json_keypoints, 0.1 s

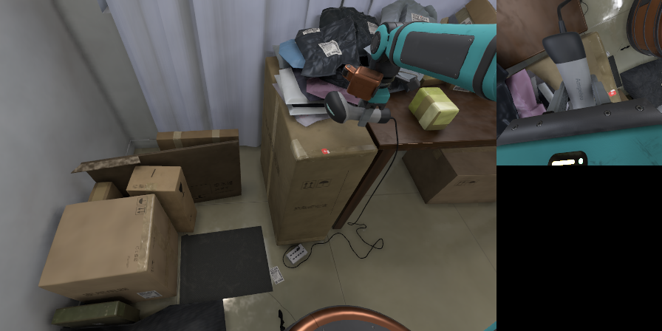R 736 -75 827, 0 0 -100, -99 16 0, 40. Camera 181 295 1335, 61 -3 -79, -6 -100 -1
{"arm": {"points": [735.5, -74.6, 947.4, 765.4, -80.0, 827.5, 706.0, -70.3, 827.3]}}

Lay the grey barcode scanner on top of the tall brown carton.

{"arm": {"points": [735.3, -53.6, 941.1, 746.4, -53.0, 821.2, 726.0, -53.5, 821.0]}}
